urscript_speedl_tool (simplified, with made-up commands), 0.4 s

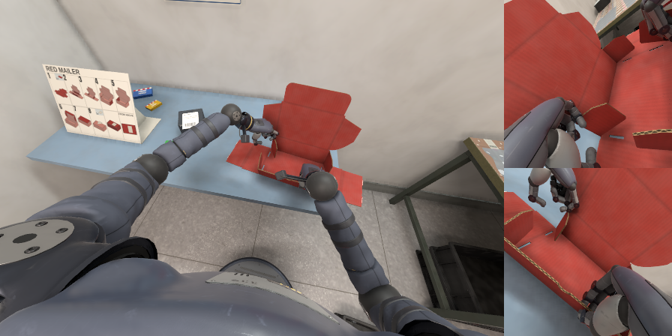R 187 552 316, 1 100 5, 28 -5 96, 0, tips 15 37 124, 20 50 124, 4 49 124, -11 47 119, -28 49 109. L 62 545 523, 15 98 12, -95 18 -26, 19, tips 17 -23 107, 17 -71 107, 6 -44 74, -10 -40 66, -22 -39 60. Base. Camera 1407, 0 82 58, 100 0 0

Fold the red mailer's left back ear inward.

right: speedl(in_tool([0.000, -0.001, 0.003, 0.00, 0.00, 0.00]), a=5)
right: rq_move(255)
right: set_thumb([0.000, 0.000, 0.000])
right: set_index([0.000, 0.000, 0.000])
right: set_middle([0.000, 0.000, 0.000])
right: set_ring([0.000, 0.000, 0.000])
right: set_little([0.000, 0.000, 0.000])
left: speedl(in_tool([0.008, -0.043, 0.017, 0.00, 0.00, 0.00]), a=5)
left: rq_move(204)
left: set_thumb([0.000, 0.000, 0.000])
left: set_index([0.000, 0.000, 0.000])
left: set_middle([0.000, 0.000, 0.000])
left: set_ring([0.000, 0.000, 0.000])
left: set_little([0.000, 0.000, 0.000])
set_base([0.000, 0.000, 0.000])
